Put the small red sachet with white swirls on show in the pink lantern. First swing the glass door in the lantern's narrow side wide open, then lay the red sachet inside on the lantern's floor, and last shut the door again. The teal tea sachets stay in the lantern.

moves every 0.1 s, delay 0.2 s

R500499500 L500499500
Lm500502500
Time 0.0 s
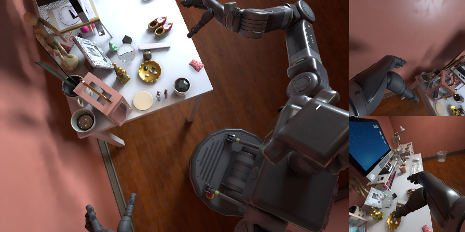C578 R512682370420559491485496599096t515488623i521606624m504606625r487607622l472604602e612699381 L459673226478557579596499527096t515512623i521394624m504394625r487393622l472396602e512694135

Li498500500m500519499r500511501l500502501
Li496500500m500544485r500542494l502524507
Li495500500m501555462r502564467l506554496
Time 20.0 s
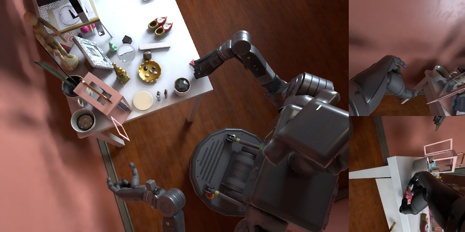C578 R529752358459585534436500423022t516520607i517572607m506543574r490540566l479539559e614752327 L453724246455555570584500554051t515499624i515408625m506456574r490460566l479461559e509720152

Rt500502500i500497500m500500497r500500497l501501498
R501501500m500500497
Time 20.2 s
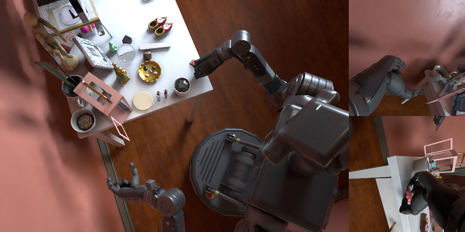C578 R529752358459585534436500423022t517521606i517572607m506543572r490540564l479539557e614752327 L453724246455555570584500554051t515499624i515408625m506456574r490460566l479461559e509720152

Rr500501498l500501498
Rt500502499
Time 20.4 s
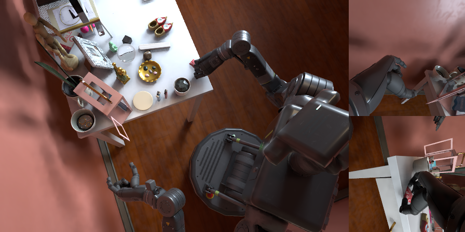C578 R529752358459585534436500423022t517521607i517572607m506543570r490540562l479539556e614752327 L453724246455555570584500554051t515499624i515408625m506456574r490460566l479461559e509720152

hold
Rt500503499i500496499m500501499
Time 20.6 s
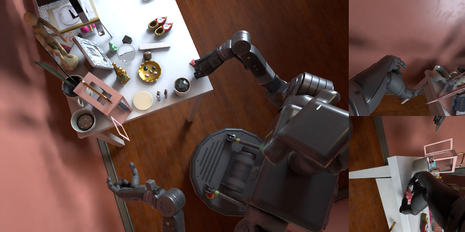C578 R529752358459584534436500423022t517521607i517572607m506543569r490541561l479540555e614752327 L453724246455555570584500554051t515499624i515408625m506456574r490460566l479461559e509720152

R500501500m500501498r500500499
R500499500t500504499i501495499r500501498l500500499
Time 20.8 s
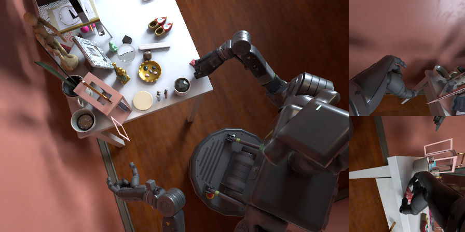C578 R529752358459584534436500423022t517521607i517572607m506543569r490541560l479540555e614752327 L453724246455555570584500554051t515499624i515408625m506456574r490460566l479461559e509720152

R500494500m500500498l500501498
R500489500m500500498
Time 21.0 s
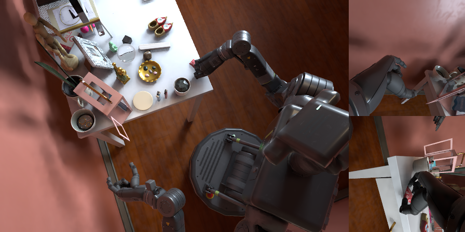C578 R529752358459584534436500423022t517521607i517572607m506544568r490541560l479540554e614752327 L453724246455555570584500554051t515499624i515408625m506456574r490460566l479461559e509720152

R499483499t500503499i500496499m500500499
R497478497500499500500t500502499i500497499m500500501l500499501
